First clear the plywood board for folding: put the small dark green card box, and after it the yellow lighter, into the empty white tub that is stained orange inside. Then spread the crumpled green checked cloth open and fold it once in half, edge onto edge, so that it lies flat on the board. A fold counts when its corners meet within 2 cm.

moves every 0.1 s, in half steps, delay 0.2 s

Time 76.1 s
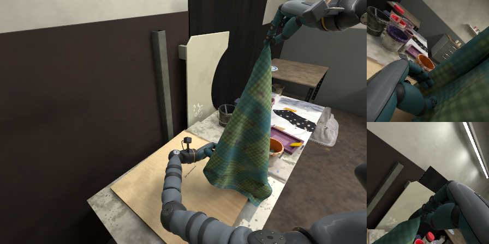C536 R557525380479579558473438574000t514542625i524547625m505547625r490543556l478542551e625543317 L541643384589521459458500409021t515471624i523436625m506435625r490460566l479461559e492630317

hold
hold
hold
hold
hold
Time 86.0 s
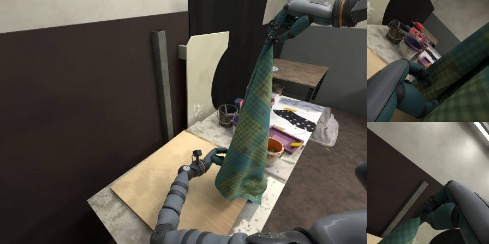C536 R557525380456579543444438556000t514542624i524547625m505548625r490543556l478542551e634550327 L547645384598517491491500400036t515479625i523427625m506427626r490460566l479461560e483634299

L438490506
L416488507e503502503
L413488505t500502500i500498500m500498500e504502506
R503500497500508500500 L424494499499502502500t500508500i500492500m500492500
R504500495500516500500 L436496492t500502500i500498500m500498500
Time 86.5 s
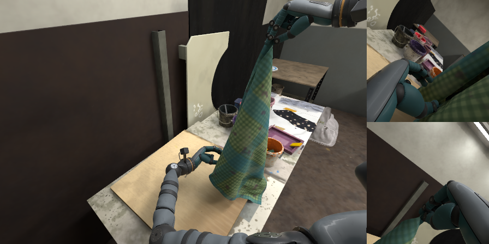C536 R557525380456579543444438556000t514542624i524547625m505548625r490543556l478542551e634550327 L531643385598517492491500400037t515479625i523427625m506427626r490460566l479461560e482633299

R501498494500522500500 L443496486501504503500t500506500i500495500m500495500
R501498494500526500500 L446498483500504504500t500502500i500499500m500499500
R501500494502528501500 L451500483500502504500t500507500i500493500m500493500
R502500496502528501500 L459500484501502503500t500511500i500489500m500489500
R502498496500528500500 L478500490t500516500i500484500m500484500
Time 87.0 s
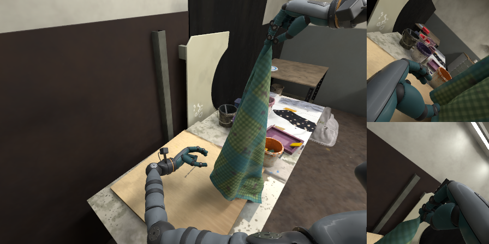C536 R557525380466579552457438566000t514542624i524547625m505548625r490543556l478542551e632547322 L514643382597520489489500401051t515487625i523420626m506420626r490460566l479461560e481630299

R502498496500526500500 Lt500518500i500483500m500483500
R502500496500522500500 L503498497i500491500m500487499
R502500496500516500500 Li500494499
Li500497500
hold
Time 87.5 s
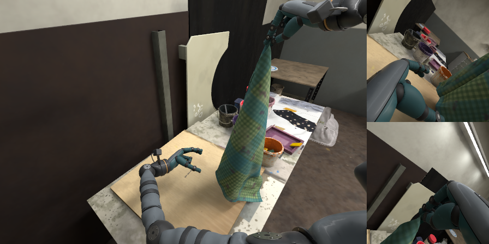C536 R557525380478579558473438574000t515542624i524547625m505547625r490543556l478542551e626544317 L511643381597521488488500401093t515508624i524401626m506398625r490460566l479461560e481630300

hold
hold
hold
hold
hold
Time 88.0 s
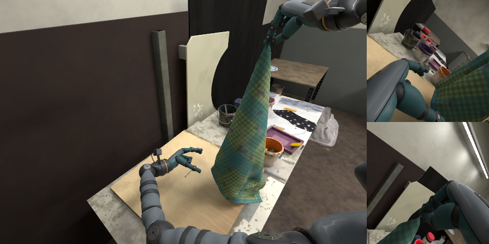C536 R557525380478579558473438574000t515542624i524547625m505547625r490543556l478542551e626544317 L511643381597521488488500401095t515508624i524398625m506398625r490460566l479461560e481630300

R502502496
hold
hold
hold
hold
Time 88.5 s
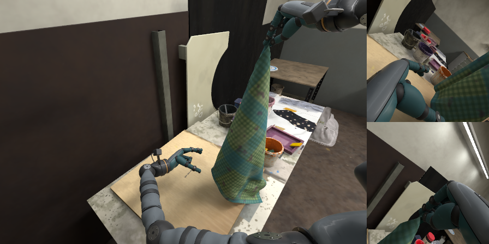C536 R557525380478579558473438574000t515542624i524547625m505547625r490543556l478542551e626544317 L511643381597521488488500401095t515508624i524398625m506398625r490460566l479461560e481630300

hold
hold
hold
hold
hold
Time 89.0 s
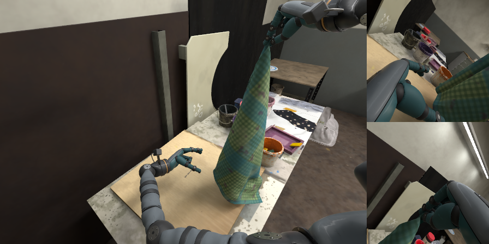C536 R557525380478579558473438574000t515542624i524547625m505547625r490543556l478542551e626544317 L511643381597521488488500401095t515508624i524398625m506398625r490460566l479461560e481630300

hold
hold
hold
hold
hold
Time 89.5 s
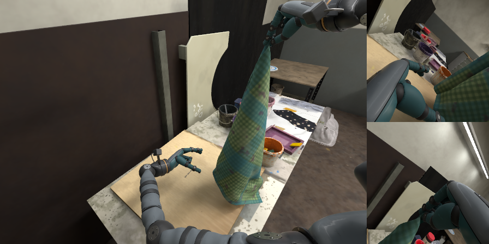C536 R557525380478579558473438574000t515542624i524547625m505547625r490543556l478542551e626544317 L511643381597521488488500401095t515508624i524398625m506398625r490460566l479461560e481630300

hold
hold
hold
hold
hold
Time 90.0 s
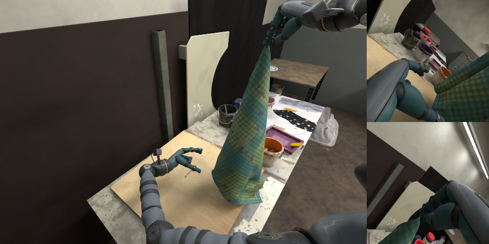C536 R557525380478579558473438574000t515542624i524547625m505547625r490543556l478542551e626544317 L511643381597521488488500401095t515508624i524398625m506398625r490460566l479461560e481630300

hold
hold
hold
hold
hold
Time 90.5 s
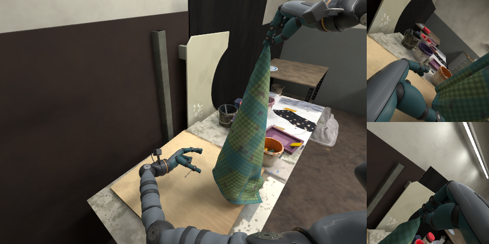C536 R557525380478579558473438574000t515542624i524547625m505547625r490543556l478542551e626544317 L511643381597521488488500401095t515508624i524398625m506398625r490460566l479461560e481630300

hold
hold
hold
hold
hold
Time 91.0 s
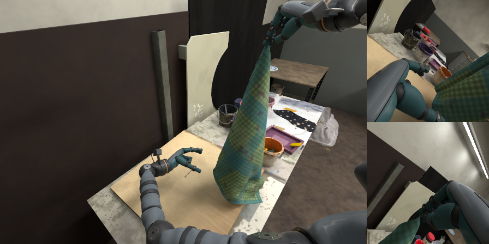C536 R557525380478579558473438574000t515542624i524547625m505547625r490543556l478542551e626544317 L511643381597521488488500401095t515508624i524398625m506398625r490460566l479461560e481630300

hold
hold
hold
hold
hold
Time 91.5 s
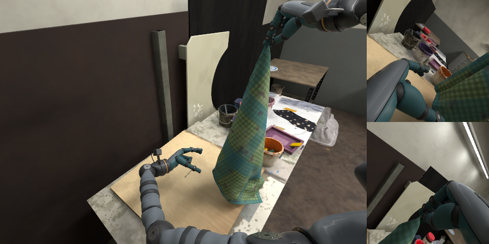C536 R557525380478579558473438574000t515542624i524547625m505547625r490543556l478542551e626544317 L511643381597521488488500401095t515508624i524398625m506398625r490460566l479461560e481630300

hold
hold
L534506493500512500500
L565512487500522500500
L572512486500524500500
L562510488501520503500
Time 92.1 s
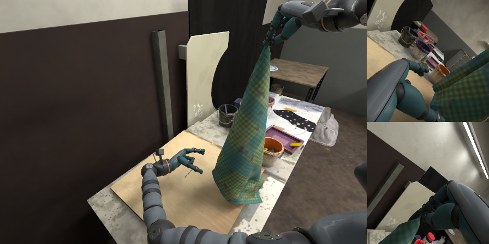C536 R557525380478579558473438574000t515542624i524547625m505547625r490543556l478542551e626544317 L517645380596520480480500402095t515508624i524398625m506398625r490460566l479461560e483631302

L551508488502516501500
L545504487500512500500e508504512
L542504488500512500500e508502512
L539502491500510500500t500497500i500502500m500504500
L531502494500506500500t500495500i500504500m500506500
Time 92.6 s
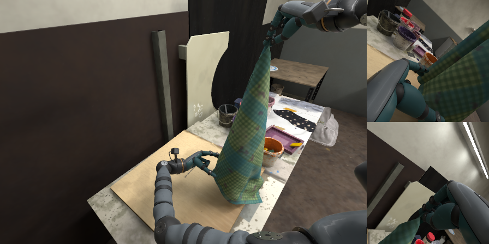C536 R557525380478579558473438574000t515542624i524547625m505547625r490543556l478542551e626544317 L531647376592521466465500406095t515508624i524398625m506398625r490460566l479461560e485633305

L518500493t500493500i500506500m500508500
L510500491t500489500i500510500m500511501
L507498490t500488500i500511500m500513501
L502498490t500488500i500511500m500512500
L499498488t500488500i500511500m500512500
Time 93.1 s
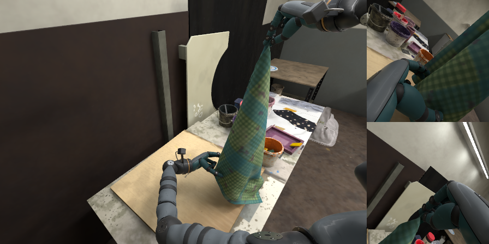C536 R557525380478579558473438574000t515542624i524547625m505547625r490543556l478542551e626544317 L536647375591521464463500407070t515495624i523410626m506411626r490460566l479461560e486634304

L497498486t500489500i500511500m500512500
L497498486t500490500i500511500m500512500
L497498486t500491500i500512500m500513500
L497500486t500498500i500506500m500506500
L499498488t500497500i500506500m500506500
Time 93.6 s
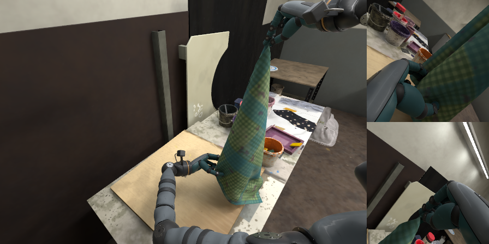C536 R557525380478579558473438574000t515542624i524547625m505547625r490543556l478542551e626544317 L535647372591521464463500407035t515479625i524427626m506430626r490460566l479461560e484634301

L500498491t500496500i500506500m500506500
Li500506500
Lt500495500i500507500m500506500
L502498496t500495500i500507500m500506500
L500498496t500495500i500507500m500506500
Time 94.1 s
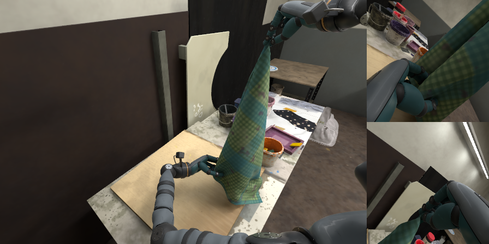C536 R557525380478579558473438574000t515542624i524547625m505547625r490543556l478542551e626544317 L534647370591521464463500407021t515474625i524436626m506439626r490460566l479461560e483634300

L487494490501492503500t500494499i500507499m500506499
L475488482503484508500t500494499i500507499m500506499
L465484476504478511500t500495500i500506500m500506500
L464484473504476511500i500505500m500505500e470470439
L468486477505480509500t500496500i500506499m500505500e479476447
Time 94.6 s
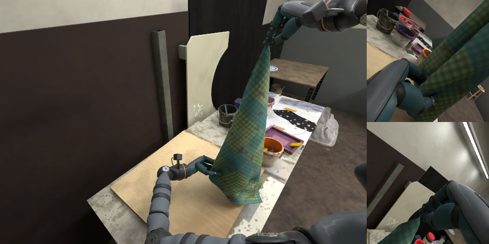C536 R557525380478579558473438574000t515542624i524547625m505547625r490543556l478542551e626544317 L529646368593526474473500404003t515466624i524447626m506449625r490460566l479461560e478629291

L479488484504486506500t500495500e488482462
L491492492t500494500
L500498496500498500500t500493499
Li499503499m499504498l500500499
Lt501486496i498506498m499508496r500500497l500500498
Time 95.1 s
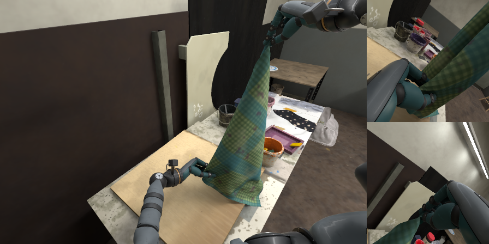C536 R557525380478579558473438574000t515542624i524547625m505547625r490543556l478542551e626544317 L523644365594531485484502401000t515464626i525451625m507451627r490460566l479461560e475624282

Lt502480493i496509497m499511494l501500497
Lt502479492i496510496r500500497
Lt502479492r500500497l501499497
Lr500500497
Lr500500497l500500498
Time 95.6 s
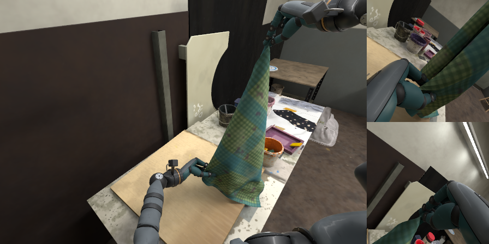C536 R557525380478579558473438574000t515542624i524547625m505547625r490543556l478542551e626544317 L523644365594531485484502401000t515464625i523452625m508451627r490460563l479461557e475624282

Lr500500497l500500498
Ll500500498
Lr500499497l500499498
Ll500499498
hold
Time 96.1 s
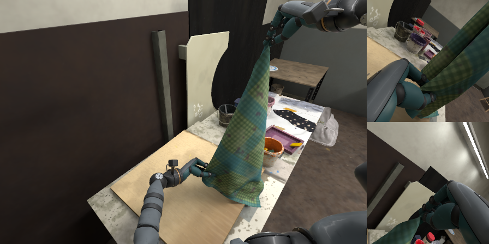C536 R557525380478579558473438574000t515542624i524547625m505547625r490543556l478542551e626544317 L523644365594531485484502401000t515464625i523452625m508451627r490460559l479460553e475624282

Lr500499499l500499499
Ll500499499
Lr499499499
Lr499499499
hold
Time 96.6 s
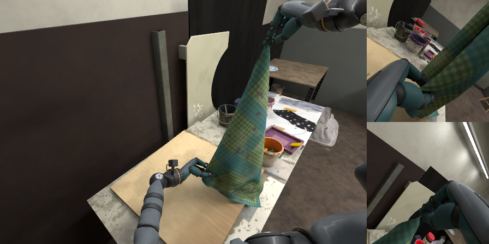C536 R557525380478579558473438574000t515542624i524547625m505547625r490543556l478542551e626544317 L523644365594531485484502401000t515464625i523452625m508451627r490458557l478458551e475624282

Lr500499499
R505514502498500499500 L486496492501496507500
R509538510 L464494487503492514500e493482477
R511558520498500499500 L448492479503488519500e493480462
R511568525496498498500 L439490475504486521500e494480458
R510574526 L434488476504484526500e498486455
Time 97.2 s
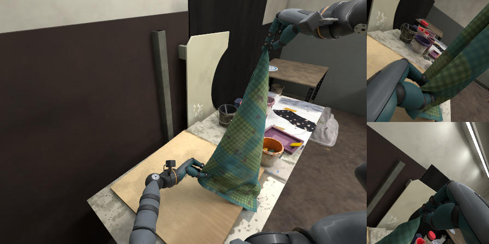C536 R558533383479579557473439574000t515542624i524547625m505547625r490543556l478542551e630546321 L516643363592539491490502401000t515464625i523452625m508451627r490457556l478458551e473621277

R509578530496496500500 L431488474504482526500e504504456
R507580534493494501500 L430488471504482526500e507510459
R506582536493494501500 L430488471503484528500
R506582536493494501500e518532528 L433490473502482529500
R504582535492494503500e517532527 L439492475501482529500
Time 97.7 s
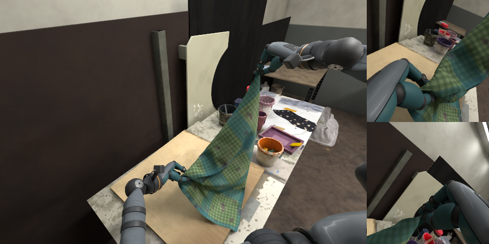C536 R559555392477582552469443576000t515542624i524547625m505547625r490543556l478542551e639553329 L496641357579561507506505400000t515464625i523452625m508451627r490457556l478458551e475621265

R504580535492494503500 L442492477498482530500
R504580535493494501500 L444494478496482529500
R504582535493492501500 L449496478497482527500
R504578535495494502500 L451496478497482527500
R504570530495496502500 L456496481498484525500
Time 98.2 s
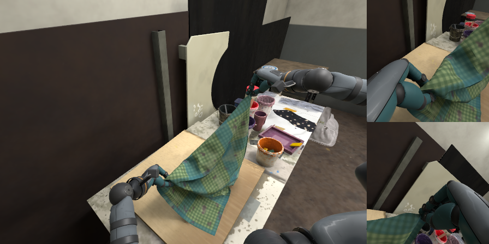C536 R559578402472585544465448578000t515542624i524547625m505548625r490543556l478542551e643563337 L479640351558579519522507403000t515464625i523452625m508451627r490457556l478458551e477622258

R504552521495496502500 L465496485499488522500
R503532512 L478496490498492514500
R505514504500498500500 L492498494
hold
hold
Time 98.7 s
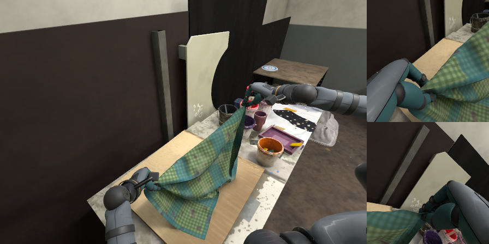C536 R559590408470586541463450578000t515542624i524547625m505548625r490543556l478542551e644570341 L469640348542588522531509405000t515464625i523452625m508451627r490457556l478458551e478623256

hold
hold
L503498499502500501500
R503496499
hold
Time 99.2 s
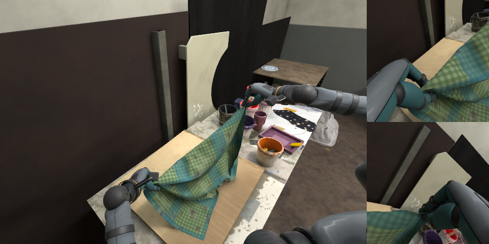C536 R559590408470586541463450578000t515542624i524547625m505548625r490543556l478542551e645570341 L470640348542588522531509405000t515464625i523452625m508451627r490457556l478458551e478623255

hold
hold
hold
hold
hold
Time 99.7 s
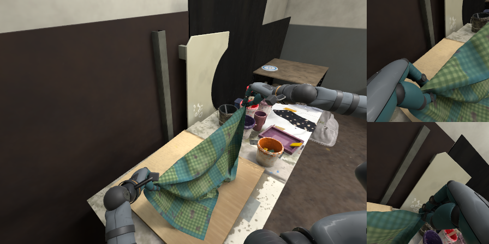C536 R559590408470586541463450578000t515542624i524547625m505548625r490543556l478542551e644570341 L470640348542588522531510405000t515464625i523452625m508451627r490457556l478458551e478623255

hold
hold
hold
hold
R502504501499500502500 L501522518503496503500
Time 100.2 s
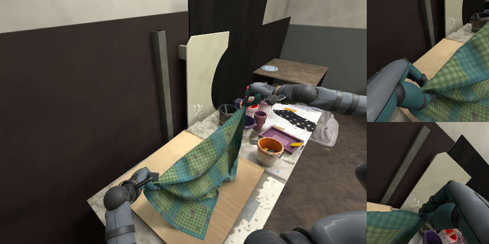C536 R559590408470586541463450578000t515542624i524547625m505548625r490543556l478542551e644570341 L470640348542588522531510405000t515464625i523452625m508451627r490457556l478458551e478623255

R502510505 L502546540505494504500e493492512
R500516509497498501500 L501558553507492505500e490488518
R500518511 L502562555508490506500
R499522513499498502500 L506562546508488506500
R501524513497496503500 L512562532507488505500
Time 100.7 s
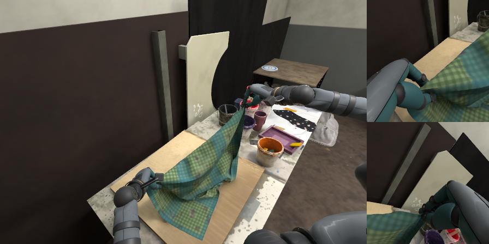C536 R559594410469587539462451579000t515542624i524547625m505548625r490543556l478542551e644572342 L469654360537588529536515408000t515464625i523452625m508451627r490457556l478458551e476621259

R501524513 L525556509505490502500
R501526513497496501500 L532548486502490501500
R500528509497496503500 L535546474499490497500
R505528509497496503500 L537542470499490497500
R508528508497494503500 L540538468499492497500
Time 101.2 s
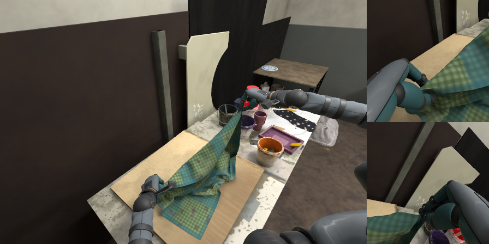C536 R558601414466587535461453579000t515542624i524547625m505548625r490543556l478542551e643577344 L475668361534588534544517412000t515464625i523452625m508451627r490457556l478458551e478624257

R510530502496494500500 L543532466497494497500e520522474
R511526494494494499500 L546528465495496498500e520518474
R513520490496494500500 L547524464495498498500e522518475
R511516490496494500500 L547516462495498496500e523516473
R510514491496496500500 L547514462495498496500e524516471
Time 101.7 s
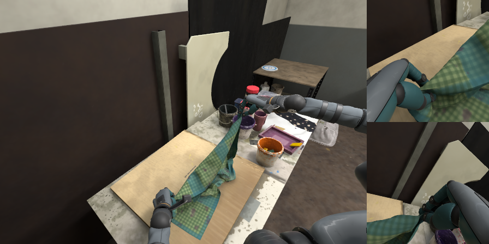C536 R560608414464588529456456579000t515542624i524547625m505548625r490543556l478542551e645581345 L487677352534588533549513414000t515464625i523452625m508451627r490457556l478458551e485630248

R508510492497496501500 L544512465495500496500e524514476
R508508492 L540510469495500496500e522510479
L526504481
R503502497
hold
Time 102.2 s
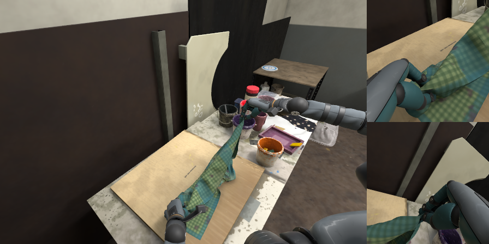C536 R562611413463589526454458578000t515542624i524547625m505548625r490543556l478542551e648583345 L497680344537588530551508414000t515464625i523452625m508451627r490457556l478458551e491634241

hold
L501498498
hold
hold
hold
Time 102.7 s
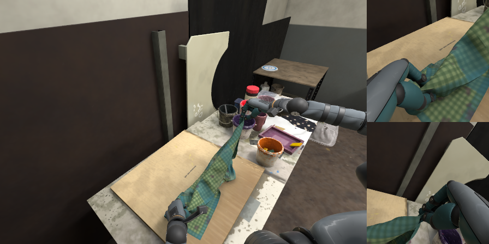C536 R561611413463589526454458578000t515542624i524547625m505548625r490543556l478542551e648583345 L497680344537588530551508414000t515464625i523452625m508451627r490457556l478458551e491633241

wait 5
R504470502 L498474510504500502500
R504438506501500503500 L492448523507498503500
R505422509503502503500 L490432533511498505500
R506422511504502502500 L488428536513498506500
R507424514505502502500 L485430544514498508500
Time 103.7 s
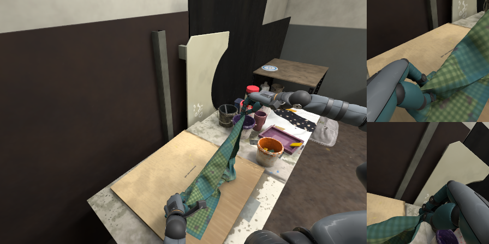C536 R562601415462588527455457578000t515542624i524547625m505548625r490543556l478542551e646579344 L495670349535587535551513415000t515464625i523452625m508451627r490457556l478458551e489633244

R508430517505502504500 L481438553514496508500
R509444519505502504500 L476454566515494506500
R507460518505502502500 L473470578513492506500e469498571
R507478518507504503500 L469486585513492506500e472496575
R508492517507504505500 L469498587515492506500
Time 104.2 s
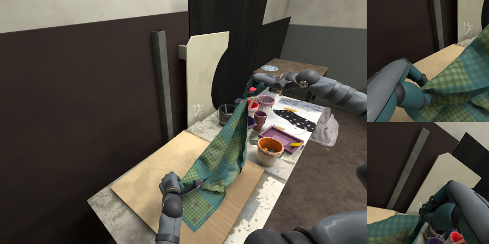C536 R563584420460586532458452577000t515542624i524547625m505548625r490543556l478542551e641575344 L489656366527584546553527420000t515464625i523453625m508451627r490457556l478458551e482633257

R509504515505502504500 L470506587513492506500
R509512515505502504500 L470512587510494507500
R506518511 L471516586508496506500
R506524507504502502500 L473520582507496505500
R505524504 L479520567507496505500
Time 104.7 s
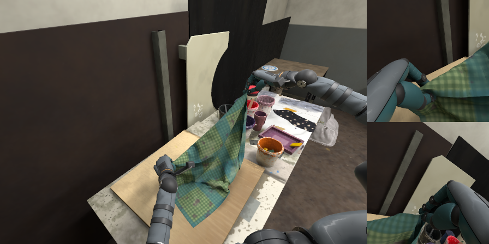C536 R564586426458583536461447576000t515542624i524547625m505548625r490543556l478542551e641577345 L478658393520580556556537426000t515464625i523453625m508451627r490457556l478458551e480635278

R504520502 L489516550505498504500
R503512499 L496508524
L502502505
hold
hold
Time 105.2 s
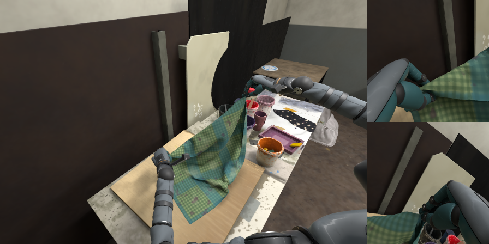C536 R564590427458583538462447575000t515542624i524547625m505548625r490543556l478542551e642579345 L475661403518579558556540428000t515464625i523453625m508451627r490457556l478458551e483639289

hold
hold
hold
hold
hold
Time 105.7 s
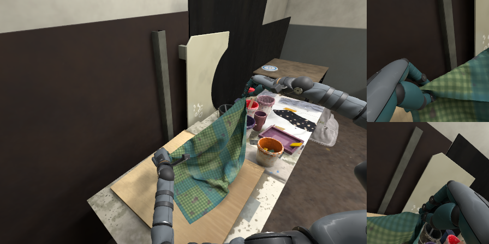C536 R564590427458583538462447575000t515542624i524547625m505548625r490543556l478542551e641579345 L476661403518579558556540428000t515464625i523453625m508451627r490457556l478458551e483639289

hold
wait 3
R503504497 L510514487
R503508497 L517530477
R504512495 L523534473498500499500
R504512495 L525532474
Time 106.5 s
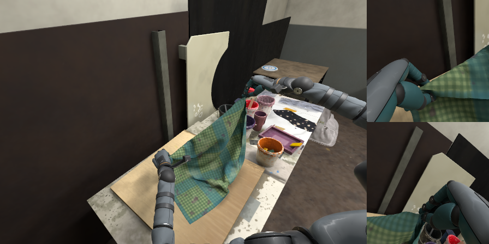C536 R564591427458583537462447575000t515542624i524547625m505548625r490543556l478542551e642580345 L477665400518580558556540428000t515464625i523453625m508451627r490457556l478458551e484641287

R503514497 L531530474498500499500
R502516496 L533526475497498497500
R502518496 L537522475495496496500
R503516497 L539520476497496497500
R502514496 L539518476497496497500
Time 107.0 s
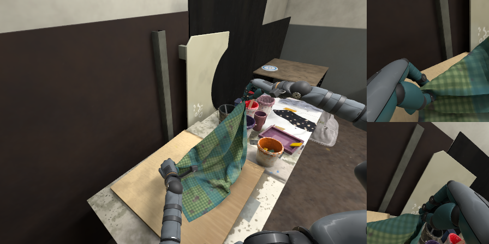C536 R564595427458583538462447575000t515542624i524547625m505548625r490543556l478542551e643581346 L485673394519581556558537428000t515464625i523453625m508451627r490457556l478458551e489648281

R502512496 L541514476497496497500
R502510496 L544514475496496494500
R503510497 L541512476496494494500
R502508495 L540510478498494495500
R502506495 L537510479498496495500
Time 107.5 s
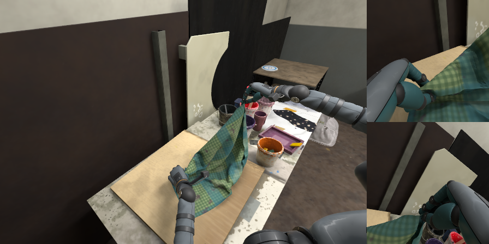C536 R564598427458583538462447575000t515542624i524547625m505548625r490543556l478542551e643583346 L496678388520581555563532430000t515464625i523453625m508451627r490457556l478458551e497655277

L523504486
hold
hold
hold
hold
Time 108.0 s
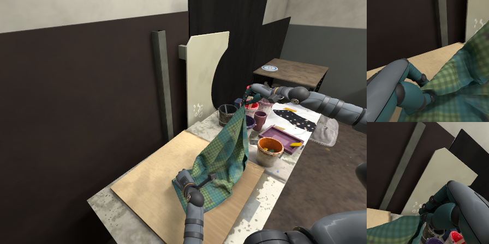C536 R564599427458583538462447575000t515542624i524547625m505548625r490543556l478542551e644583346 L501679385521581554565530431000t515464625i523453625m508451627r490457556l478458551e501658275

hold
R502500496 L502498501
hold
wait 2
R502500495
hold
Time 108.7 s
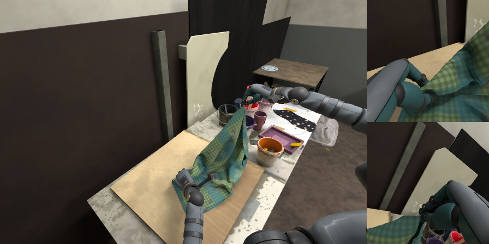C536 R564599427458583538462447575000t515542624i524547625m505548625r490543556l478542551e644583346 L501679385521581554565530430000t515464625i523453625m508451627r490457556l478458551e501658275

hold
R503498497
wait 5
L502502495t502480493i498507497m497509495
L501506492t501485495i499503498m498505496r500501503l501501502
L501508492t500496498i501491502m499494498r500501504l501502506
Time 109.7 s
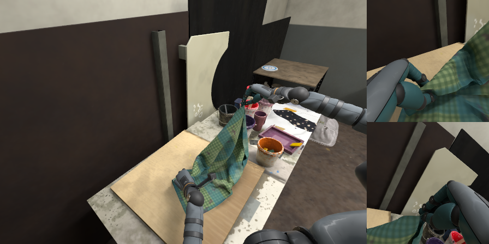C536 R564600427458583538462447575000t515542624i524547625m505548625r490543556l478542551e644583346 L501679385521581554565530430000t515464625i523453625m508451627r490457556l478458551e501658275

L501508492t500495499i501492502m499496499r500502508
Lt500501499i500488500m499491499r500501504
Lt500509500i500484500m499486500l500500502
Lt500516499i499481498m500483500r500500502l500500502
Lt500518500i500481499m500483500
